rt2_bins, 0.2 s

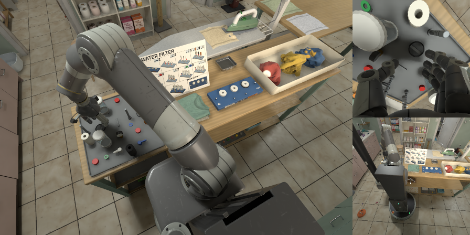R 585 315 98, -1 -1 -100, 83 56 -1, 63, tips 0 -44 176, 30 42 178, 0 42 178, -30 42 178. Base. Head -26 60. Camera 0 128 895, 45 -22 -87, -44 -90 0

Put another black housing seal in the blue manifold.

0 130 144 107 128 128 128 149 128 128 128 128 128 128 128 128 128 128 128 128 128 128 128 128 128
